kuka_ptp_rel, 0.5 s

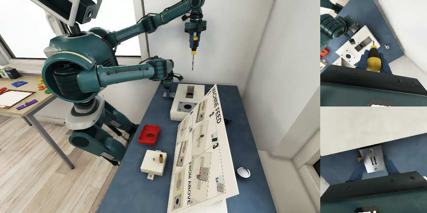R joints 85 -14 -110 63 -86 70 -83, 427 137 21, 0 1 -100, -33 -94 -1, 55. L joints 101 17 -76 51 87 -110 144, 589 161 321, 0 1 -100, 94 34 0, 29. Torso joints 366. Base. Camera 316 -705 577, 4 79 -62, 99 -10 -7

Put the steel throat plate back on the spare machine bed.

R: PTP_REL {A1 3.19, A2 1.11, A3 2.15, A4 2.76, A5 1.40, A6 2.27, A7 0.93}
R: GRIP(45.8)
L: PTP_REL {A1 0.00, A2 0.05, A3 0.01, A4 0.12, A5 0.02, A6 -0.01, A7 0.07}
L: GRIP(0.0)
